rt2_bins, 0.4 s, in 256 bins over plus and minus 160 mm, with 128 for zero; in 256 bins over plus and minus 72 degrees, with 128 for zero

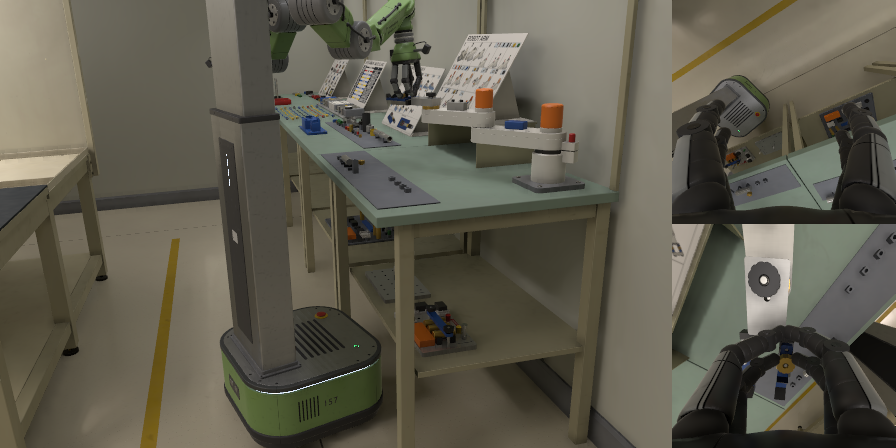R 403 -45 1015, 3 -8 -100, -93 -37 0, 0, tips 19 -3 145, 18 6 145, -18 16 146, -18 -13 145. L 23 536 993, 0 0 -100, 68 73 0, 126, tips 18 74 147, 18 -74 147, -18 -74 147, -18 74 147. Base. Camera -642 -1604 1196, 42 85 -30, 89 -46 -4

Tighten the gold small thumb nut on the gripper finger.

0 128 128 128 128 128 128 199 128 90 143 128 172 151 128 167 148 128 88 149 128 128 128 128 128 128 0 128 128 128 128 128 128 128 128 128 128 128 128 128 128 128
